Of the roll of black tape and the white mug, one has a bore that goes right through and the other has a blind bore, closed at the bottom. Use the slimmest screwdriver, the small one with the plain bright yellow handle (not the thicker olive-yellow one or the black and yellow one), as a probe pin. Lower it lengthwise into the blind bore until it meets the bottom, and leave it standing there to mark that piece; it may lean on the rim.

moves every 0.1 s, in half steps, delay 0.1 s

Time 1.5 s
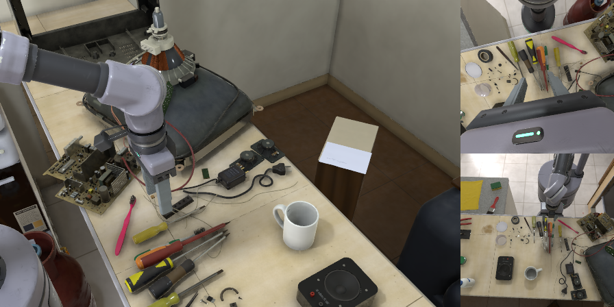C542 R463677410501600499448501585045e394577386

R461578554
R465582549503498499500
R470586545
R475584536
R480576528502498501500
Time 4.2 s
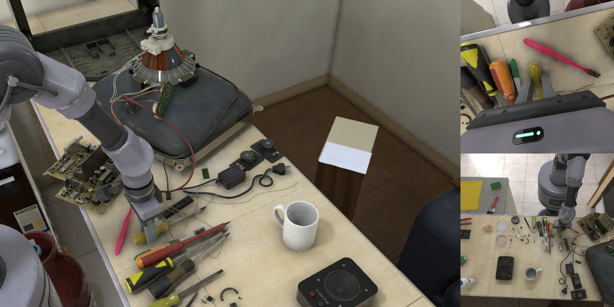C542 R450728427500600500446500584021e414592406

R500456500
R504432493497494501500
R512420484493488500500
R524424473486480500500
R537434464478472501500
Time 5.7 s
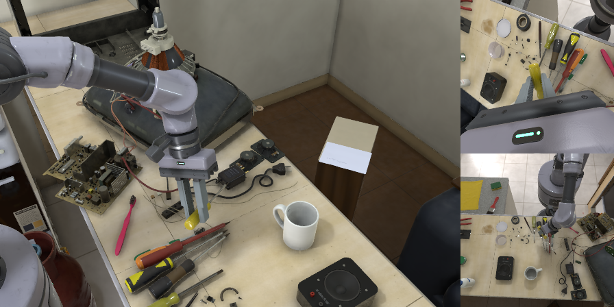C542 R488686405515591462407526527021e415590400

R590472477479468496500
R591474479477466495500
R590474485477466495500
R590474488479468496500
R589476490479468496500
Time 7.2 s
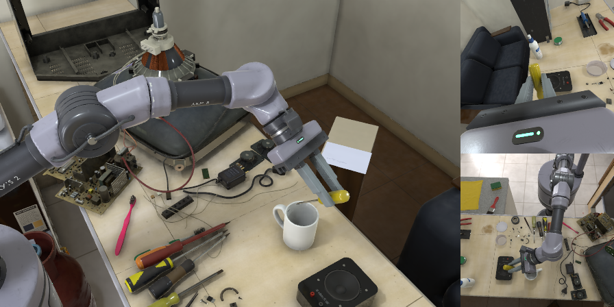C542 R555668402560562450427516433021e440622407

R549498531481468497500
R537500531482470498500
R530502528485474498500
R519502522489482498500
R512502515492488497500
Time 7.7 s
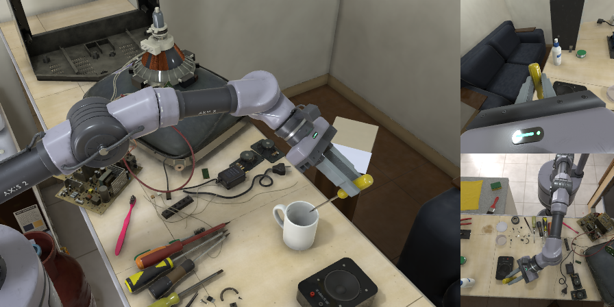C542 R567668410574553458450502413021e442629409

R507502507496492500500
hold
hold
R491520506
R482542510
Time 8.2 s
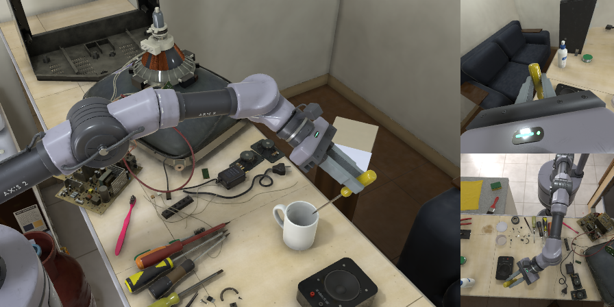C542 R568668411576552460454500411021e442628408

R474558515
R470568517
R472566515
R474560512
R477548509
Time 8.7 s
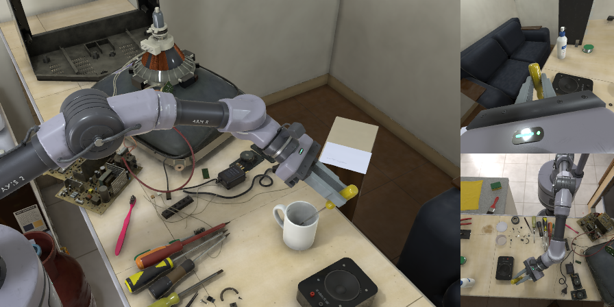C542 R561684415576551460454500411021e440625411

R483536508
R490526505
R493516503
R496510502
R497506501
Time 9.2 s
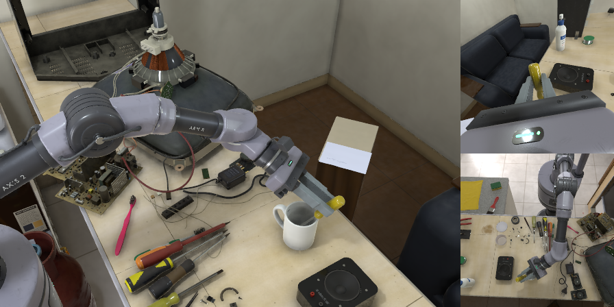C542 R557693417576552460454500411021e439626412

hold
R500502500
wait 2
R499504502
R499506502
hold
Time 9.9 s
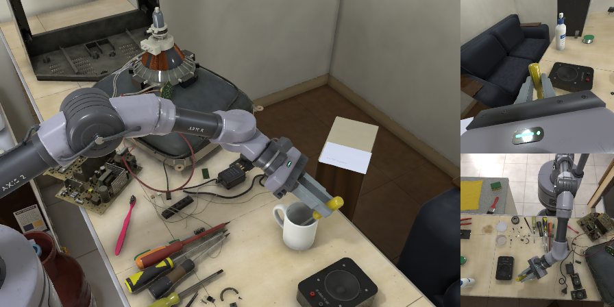C542 R557694417576552460454500411021e439626413

hold
R502500501
hold
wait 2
R500500500500500500521
hold
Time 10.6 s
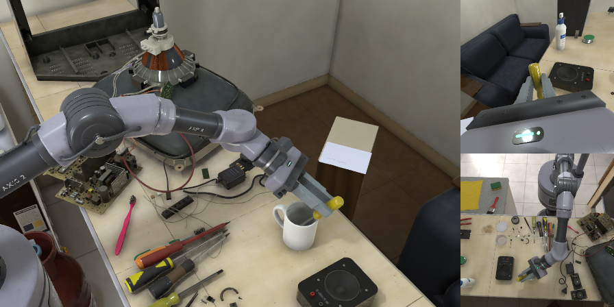C542 R557693417576552460454500411021e439626413

hold
hold
R500500500500500500515
R490496505
R475490513
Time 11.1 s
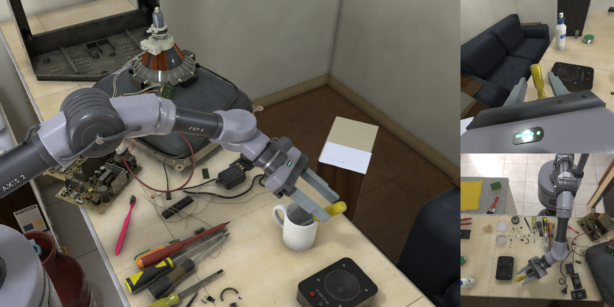C542 R557694417576552460454500411057e439626413

R461472520
R449452525
R445434527
R448424526500502500500
R462430519
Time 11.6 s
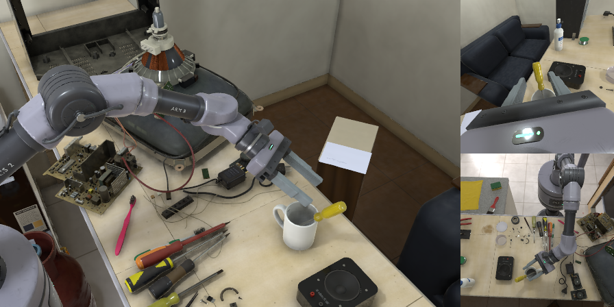C542 R544681424576551461454500411057e429610414

R476446511
R489468507
R496486502
hold
hold
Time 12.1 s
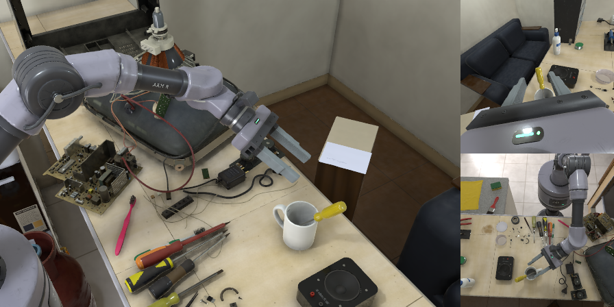C542 R539671427576551460454500411057e425606414

hold
hold
hold
hold
hold
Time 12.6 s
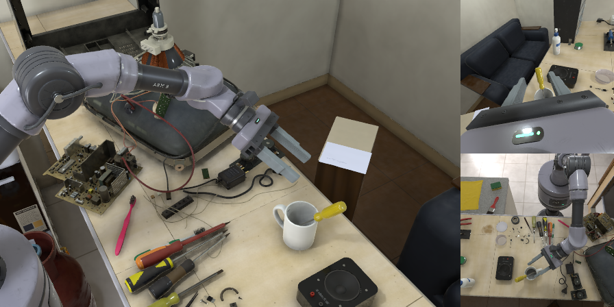C542 R539671426576551460454500411057e425606414

hold
hold
hold
hold
hold
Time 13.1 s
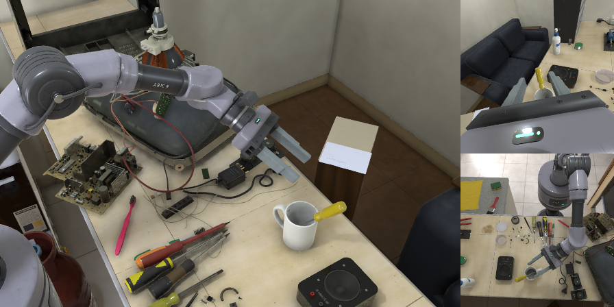C542 R539671426576551460454500411057e425606414

done
